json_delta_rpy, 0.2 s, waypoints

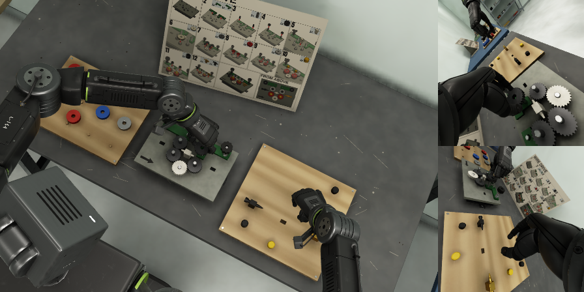R 449 -363 147, 0 0 -100, 71 70 0, 11, tips 13 23 104, 13 56 106, 5 36 63, -8 34 55, -18 33 50. L 500 -75 98, 0 -2 -100, 3 100 -2, 20, tips 13 -17 104, 13 -62 105, 5 -37 53, -8 -36 47, -18 -35 43. Base. Camera 34 -251 1396, 35 10 -93, 46 -89 8

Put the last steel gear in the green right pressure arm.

{"right": {"position": {"x": 0.0, "y": 0.1, "z": 0.0}, "thumb": {"thumb_x": 0.0, "thumb_y": -0.3, "thumb_z": 0.0}, "index": {"index_x": -0.1, "index_y": -0.2, "index_z": 0.0}, "middle": {"middle_x": -0.8, "middle_y": 0.6, "middle_z": -0.4}, "ring": {"ring_x": 0.0, "ring_y": 0.2, "ring_z": 0.0}, "little": {"little_x": 0.2, "little_y": 0.0, "little_z": 0.0}}, "left": {"position": {"x": 0.0, "y": -0.3, "z": -2.8}, "rotation": {"roll": -0.4, "pitch": 0.0, "yaw": 0.0}, "grip": 0.07, "thumb": {"thumb_x": 0.8, "thumb_y": -12.8, "thumb_z": -2.3}, "index": {"index_x": 1.4, "index_y": 12.7, "index_z": -2.4}, "middle": {"middle_x": 0.0, "middle_y": 0.0, "middle_z": -0.1}, "ring": {"ring_x": -0.1, "ring_y": -0.1, "ring_z": -0.2}, "little": {"little_x": 0.5, "little_y": 0.8, "little_z": 0.6}}, "base": {"forward": 0.1, "left": 0.0, "turn_left": 0.0}}
